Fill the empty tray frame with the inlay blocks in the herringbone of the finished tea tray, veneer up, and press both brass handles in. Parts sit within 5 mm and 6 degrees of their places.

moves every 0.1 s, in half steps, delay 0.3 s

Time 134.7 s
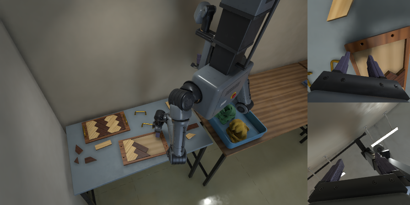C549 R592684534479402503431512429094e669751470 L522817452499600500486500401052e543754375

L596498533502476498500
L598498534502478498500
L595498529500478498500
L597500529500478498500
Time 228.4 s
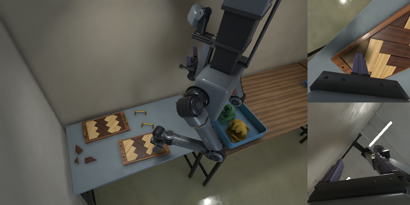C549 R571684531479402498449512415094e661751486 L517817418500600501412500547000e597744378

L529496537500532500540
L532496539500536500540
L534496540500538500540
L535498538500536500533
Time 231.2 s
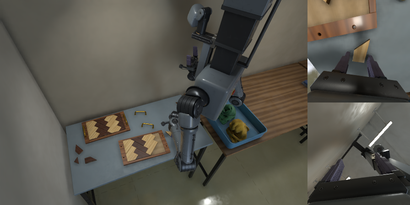C549 R571684531479402498449512415094e661751486 L549821454500600500507500600052e554754365

L499508504
L501506504
L501508504
L502508502
L500506500
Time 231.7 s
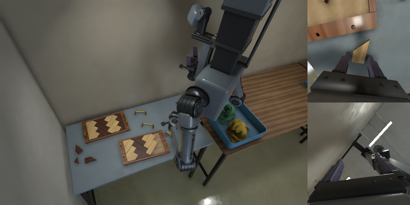C549 R571684531479402498449512415094e661751486 L549822454500600500507500600052e553755366

L500506500
L500504500500498500500
hold
hold
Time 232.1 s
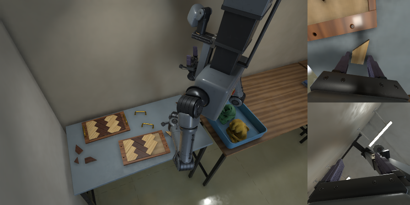C549 R571684531479402498449512415094e661751486 L549824455500600500507500600052e552755366

hold
hold
L500500500500500500494
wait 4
L500500500500500500494
hold
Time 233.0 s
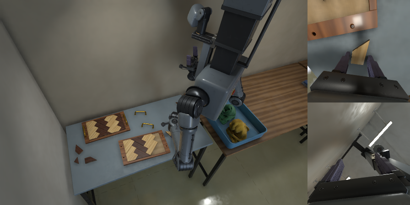C549 R571684531479402498449512415094e661751486 L549824455500600500506500600052e551755366

L500500500500500500494
hold
hold
hold
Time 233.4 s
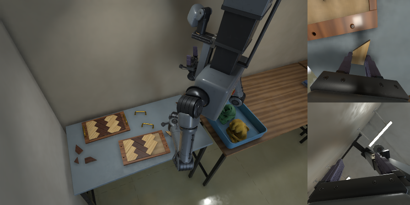C549 R571684531479402498449512415094e661751486 L549824455500600500506500600038e551755366

L500500500500500500494
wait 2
L500496500
L500490500
L500484500
L500480500
L500480500
L500480500
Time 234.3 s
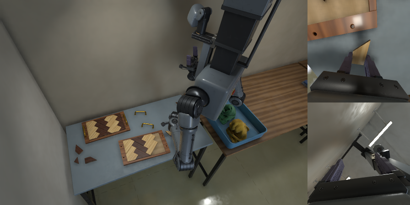C549 R571684531479402498449512415094e661751486 L549823455500600500506500600038e552755366

L498484498
L498488498
hold
hold
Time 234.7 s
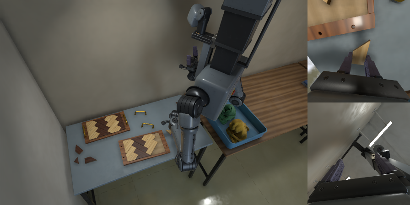C549 R571684531479402498449512415094e661751486 L549819455500600500506500600038e555755366

L500500500
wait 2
L497498495500496500500
L491496493500490500500
L486494486500484500500e503492482
